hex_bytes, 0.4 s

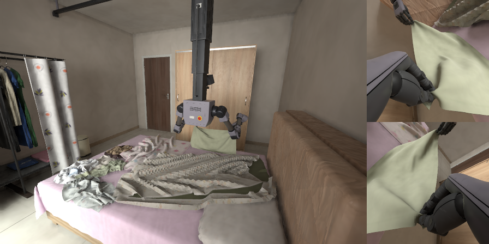R 675 607 1909, 12 97 23, -83 -3 56, 0, tips 16 35 124, 21 49 125, 5 48 126, -11 47 122, -28 48 109. L 192 603 2105, 13 97 22, -95 5 32, 0, tips 9 -40 125, 21 -49 125, 5 -54 127, -11 -47 122, -28 -48 109. Base. Camera 1380, 0 25 97, 100 -1 0

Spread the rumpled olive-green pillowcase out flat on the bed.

6AE82C4F880070D88FFFF80080080080080080080080080080080080080080080065C7BF52583370374EFFF800800800800800800800800800800800800800800800800800800
